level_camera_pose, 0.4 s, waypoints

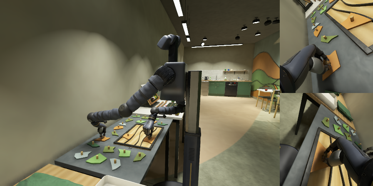R 78 521 1154, -1 100 -2, -56 -3 -83, 2, tips 15 34 125, 16 59 126, 6 44 65, -10 42 57, -21 41 52. L -308 527 1183, 0 100 0, -35 0 -94, 2, tips 15 -33 124, 16 -57 126, 7 -43 71, -10 -41 63, -21 -39 57. Base. Camera 1354, 0 14 99, 100 0 0
R520630538499600498444497417002t500500500i500500500m500500500r500500500l500500500 L423632546500600500465500406002t500500500i500500500m500500500r500500500l500500500 B500500500

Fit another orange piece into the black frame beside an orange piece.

R520630539499600498444497417008t500496500i499505500m500500501 L426623546500600500465500406000t501492498i502509498m500500495r500500496l501500497
